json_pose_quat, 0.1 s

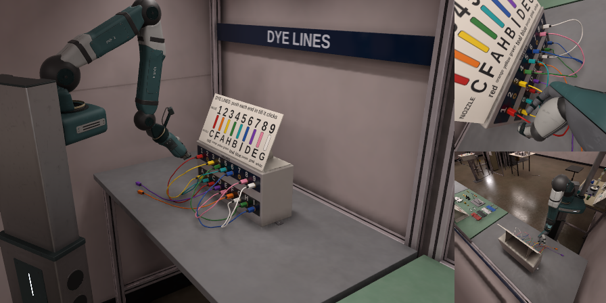R 467 -153 191, 86 23 -45, -15 -74 -66, 12, tips 15 27 124, 15 66 125, 7 42 72. Base. Camera -794 -1073 737, 81 47 -34, 50 -87 -1
{"arm": {"position": [0.467, -0.153, 0.191], "rotation": [0.270, -0.818, 0.239, -0.448], "gripper": 0.012, "thumb": [0.015, 0.027, 0.124], "index": [0.015, 0.066, 0.125], "middle": [0.007, 0.042, 0.072]}, "base": [0.000, 0.000, 0.000]}

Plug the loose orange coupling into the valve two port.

{"arm": {"position": [0.454, -0.131, 0.192], "rotation": [0.245, -0.874, 0.121, -0.401], "gripper": 0.013, "thumb": [0.015, 0.026, 0.124], "index": [0.015, 0.067, 0.125], "middle": [0.007, 0.043, 0.073]}}
